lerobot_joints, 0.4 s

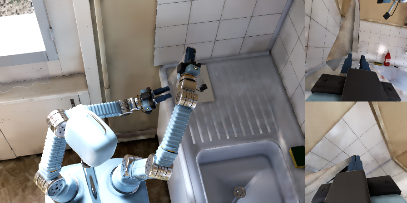R joints 13 -30 0 68 -2 45 -79, 304 -472 1252, 96 -27 3, -16 -45 88, 2. L joints -54 39 11 97 143 51 -163, 290 -394 975, 0 -92 39, -100 -1 -3, 26. Torso joints 255. Camera -719 -84 2672, 49 -12 -86, -18 -98 3
{"right_j1.pos": 12.8, "right_j2.pos": -29.5, "right_j3.pos": 0.3, "right_j4.pos": 67.5, "right_j5.pos": -2.4, "right_j6.pos": 45.0, "right_j7.pos": -79.4, "right_grip.pos": 2, "left_j1.pos": -54.2, "left_j2.pos": 38.5, "left_j3.pos": 10.7, "left_j4.pos": 96.9, "left_j5.pos": 143.3, "left_j6.pos": 51.2, "left_j7.pos": -162.9, "left_grip.pos": 28, "t1.pos": 255.1}

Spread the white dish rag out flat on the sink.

{"right_j1.pos": 14.4, "right_j2.pos": -29.6, "right_j3.pos": 1.4, "right_j4.pos": 67.7, "right_j5.pos": -3.0, "right_j6.pos": 44.5, "right_j7.pos": -78.2, "right_grip.pos": 0, "left_j1.pos": -54.5, "left_j2.pos": 39.7, "left_j3.pos": 10.7, "left_j4.pos": 95.8, "left_j5.pos": 143.9, "left_j6.pos": 51.8, "left_j7.pos": -163.3, "left_grip.pos": 28, "t1.pos": 255.1}
